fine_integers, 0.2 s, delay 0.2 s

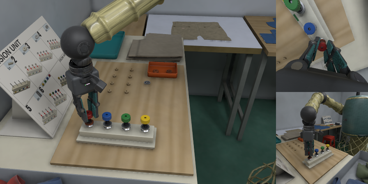R 791 354 908, 0 0 -100, 48 88 0, 24. Base. Camera 374 843 1426, 36 -73 -58, -90 -44 0
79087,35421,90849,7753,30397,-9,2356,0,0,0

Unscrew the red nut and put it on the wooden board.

79013,35400,90813,-5472,30979,-24,1777,22,3,0
